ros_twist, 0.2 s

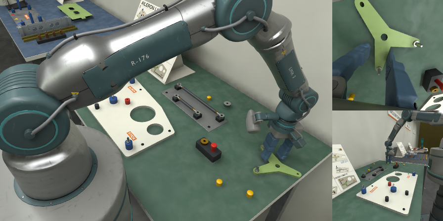R 622 -181 9, -10 6 -99, -87 48 12, 43. Base. Camera 2 -430 684, 47 61 -64, 79 -62 -1

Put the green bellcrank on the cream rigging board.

twist: {linear: {x: 0.002, y: 0.000, z: -0.002}, angular: {x: 0.00, y: 0.00, z: 0.00}}
gripper: {position: 0.045}
cmd_vel: {linear: {x: 0.000, y: 0.000}, angular: {z: 0.00}}
